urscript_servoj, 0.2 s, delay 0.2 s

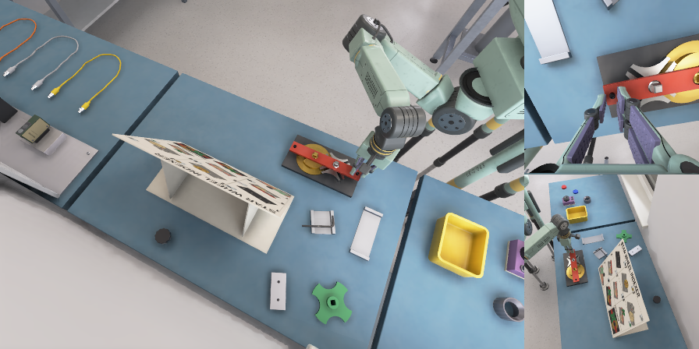R joints 37 103 -66 128 -65 100 44, 518 171 61, 0 0 -100, 79 -61 0, 17. Torso joints 568. Base. Camera 823 507 776, -1 -40 -92, -100 -2 2
servoj([0.6475, 1.7982, -1.1569, 2.2358, -1.1298, 1.7367, 0.7662])
rq_move(218)
set_torso([0.568])
set_base([0.000, 0.000, 0.0000])

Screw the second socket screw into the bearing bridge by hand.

servoj([0.6522, 1.7976, -1.1632, 2.2342, -1.1395, 1.7362, 0.0690])
set_torso([0.570])
set_base([0.000, 0.000, 0.0001])
